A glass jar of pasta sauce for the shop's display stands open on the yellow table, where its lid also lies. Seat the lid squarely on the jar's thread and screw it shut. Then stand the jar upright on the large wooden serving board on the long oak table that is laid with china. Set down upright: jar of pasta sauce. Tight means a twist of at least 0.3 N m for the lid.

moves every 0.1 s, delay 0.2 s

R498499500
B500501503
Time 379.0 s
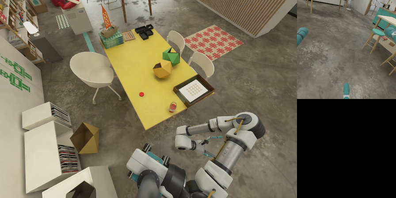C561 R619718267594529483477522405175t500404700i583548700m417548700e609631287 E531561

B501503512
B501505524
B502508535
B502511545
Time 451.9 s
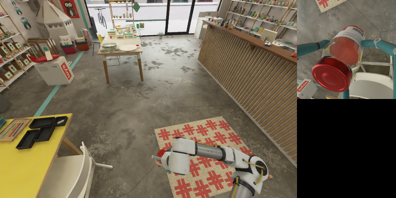C543 R519697321484591539436521426070t500455699i537520699m467516699e616652288 E493543

B575500500
B575500500
B575500500
B575501500
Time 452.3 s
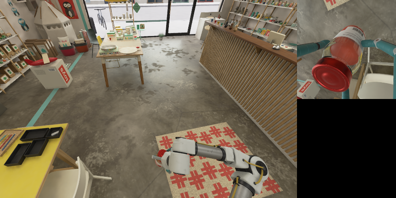C543 R519697321484591539436521426070t500455699i537520699m467516699e616652288 E493543

B574501500
B573500500
B572500500
B572500499
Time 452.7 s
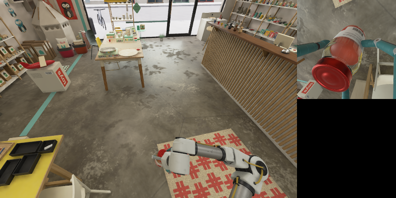C543 R519697320484591539436521426070t500455699i537520699m467516699e616652288 E493543

B570500499
B569500500
B567500500
B566500500
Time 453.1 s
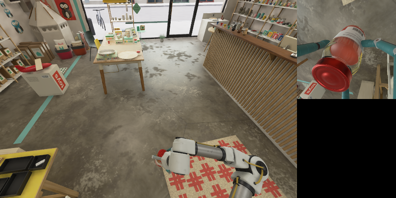C543 R519697320484591539436521426070t500455699i537520699m467516699e616652288 E493543

B564501500
B562501500
B560500500
B557500500
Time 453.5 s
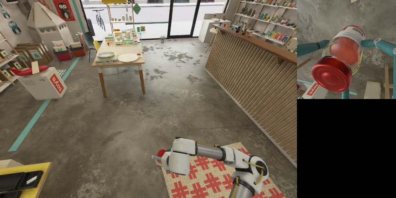C543 R519697320484591539436521426070t500455699i537520699m467516699e616652288 E493543

B555500500
B553500500
B550500500
B547500500
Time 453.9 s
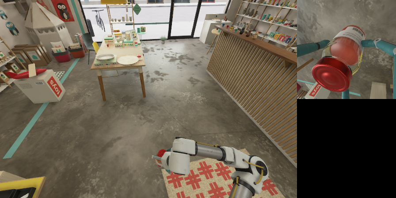C543 R519697321484591539436521426070t500455699i537520699m467516699e616652289 E493543

B544500500
B542500500
B539501500
B535501500
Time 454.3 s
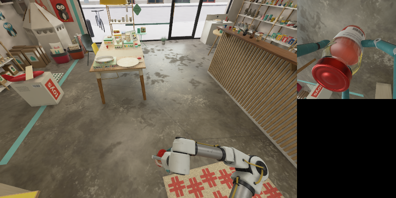C543 R519697320484591539436521426070t500455699i537520699m467516699e616652290 E493543

B532500500
B529500500
B525500500
B522500500
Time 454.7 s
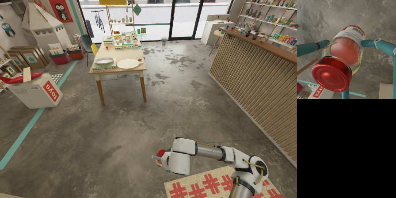C543 R519697320484591539436521426070t500455699i537520699m467516699e616652291 E493543

B519500500
B515500500
B512500500
B508500500
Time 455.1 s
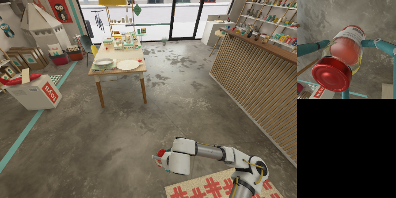C543 R519697320484591539436521426070t500455699i537520699m467516699e616652291 E493543

B504500500
B502500500
B503500500
B505500500
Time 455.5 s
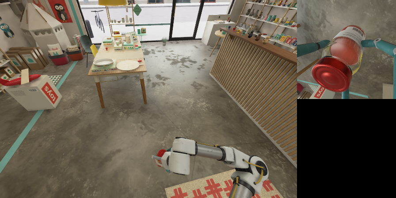C543 R519697320484591539436521426070t500455699i537520699m467516699e616652292 E493543

B509501500
B513501500
B516502500
Rt501542490i457462480m530471487 B519502500
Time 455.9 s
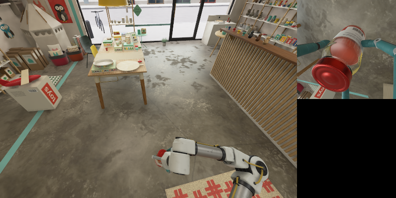C543 R518697321484591539436521426070t500455699i537520699m467516699e615652292 E493543

B522502500
B526502500
B529502500
B532503500
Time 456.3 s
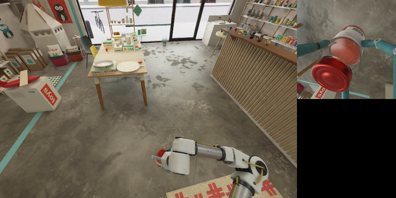C543 R519697321484591539436521426070t500454699i537520699m466516699e616652291 E493543

B535503500
B538503500
B541504501
B544504501
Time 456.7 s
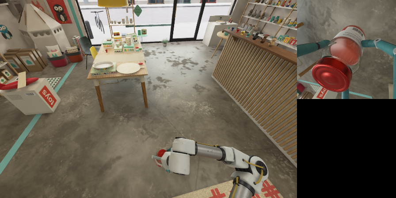C543 R519697321484591539436521426070t500454699i537520699m466516699e616652290 E493543

B546504500
B549504500
B552505500
B554505500
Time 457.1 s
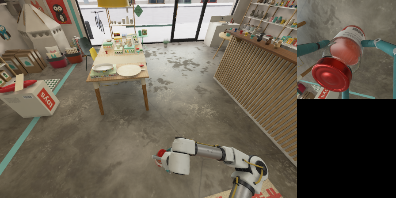C543 R518697321484591539436521426070t500454699i537520699m466516699e616652290 E493543

B556505501
B558505501
B560505500
B563505500
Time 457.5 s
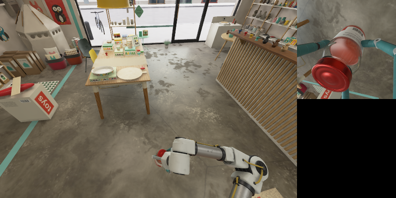C543 R519697321484591539436521426070t500454699i537520699m466516699e616652289 E493543

B565506501
B566506501
B567506500
B569506500
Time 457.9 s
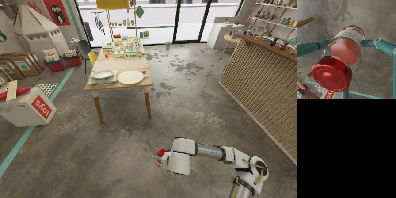C543 R518697321484591539436521426070t500454699i537520699m466516699e616652288 E493543

B570506500
B571506501
B572507501
B573507500
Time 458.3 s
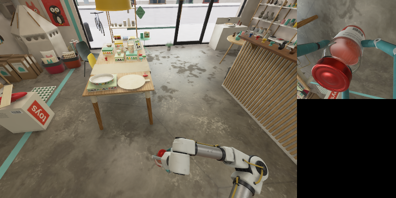C543 R519697320484591539436521426070t500454699i537520699m466516699e616652288 E493543

B574507500
B574506501
B575506501
Rt501542490i458462480m531472487 B575507500
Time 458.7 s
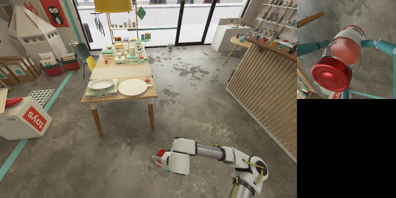C543 R519697321484591539436521426070t500454699i537520699m466516699e616652288 E493543

B575507500
B575507501
B575506501
B574506500
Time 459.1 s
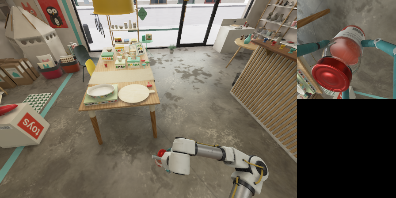C543 R519697321484591539436521426070t500454699i537519699m467516699e616652288 E493543

B573506500
B573507501
B572507501
B571506500
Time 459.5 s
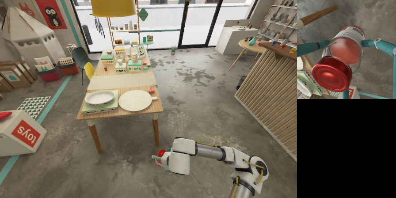C543 R519697321484591539436521426070t500454699i537519699m467516699e616652288 E493543

B570506500
B569506500
B568506501
B566506501
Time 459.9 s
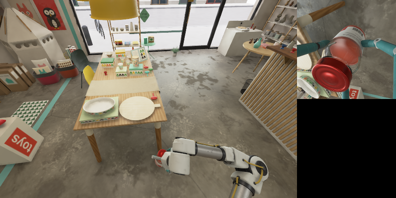C543 R519697320484591539436521426070t500454699i537519699m467516699e616652288 E493543

B564506500
B562506500
B560505501
B558505501
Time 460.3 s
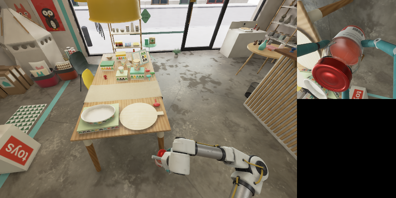C543 R519697320484591539436521426070t500454699i537519699m467516699e616652289 E493543

B556505500
B554505500
B552504500
B549504500
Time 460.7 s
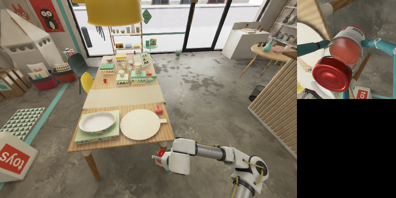C543 R519697320484591539436521426070t500454699i537519699m467516699e616652289 E493543

B546504500
B543504501
B541504501
B538504500
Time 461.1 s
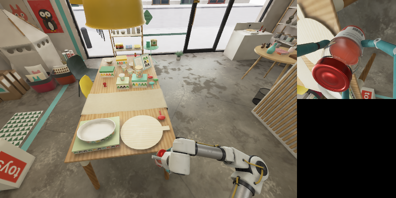C543 R519697320484591539436521426070t500454699i537519699m467516699e616652289 E493543

B535503500
B531502500
B528502500
B526502500
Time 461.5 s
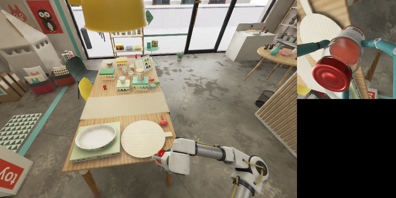C543 R519697320484591539436521426070t500454699i537519699m466516699e616652290 E493543

B523502500
B519502500
B515502500
B512501500
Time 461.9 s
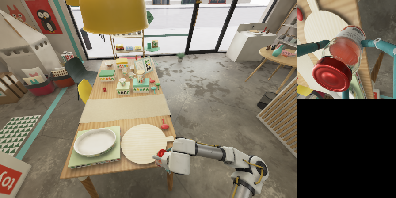C543 R519697320484591539436521426070t500454699i537519699m467516699e616652291 E493543

B509501501
B506501501
hold
hold
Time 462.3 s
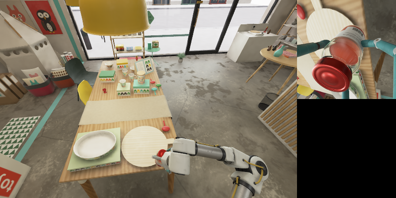C543 R519697320484591539436521426070t500454699i537519699m467516699e616652291 E493543

hold
hold
hold
R494500506500500500500
R488504516
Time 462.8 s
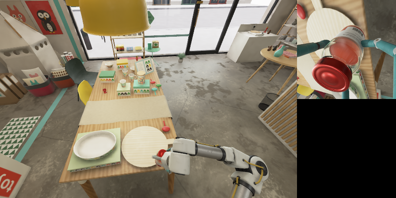C543 R519697321484591539436521426070t500454699i537519699m467516699e616652292 E493543

R480509528499500500500
R475513538498500500500
R470515545497500500500
R468518550
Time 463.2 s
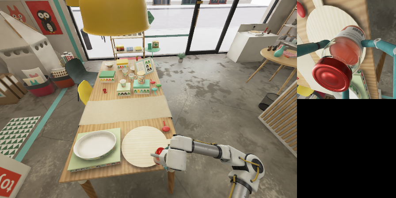C543 R515699326484591538436520426070t500454699i537519699m467516699e612653295 E493543

R466518553498501500500e469512523
R466519553498501500500e467510522
R465518554498501501500e465510521
R467520552498500501500e465511519
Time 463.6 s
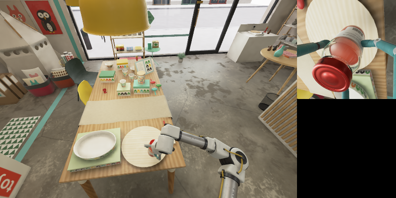C543 R505707343484593534436517425070t500454699i537519699m467516699e602657304 E493543

R472524543e472514514
R480528531e479515509
R488528516e489515504
R494525506501500500500e497514501
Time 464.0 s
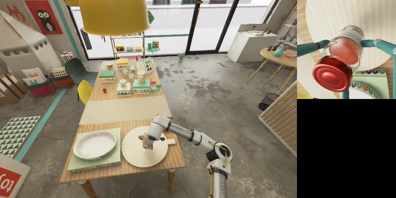C543 R495715361484594531436514425070t500454699i536519699m466516699e590661311 E493543

R499519500e501512499
R500514498e502509499
R500510498e503507498
R499508498e502506499
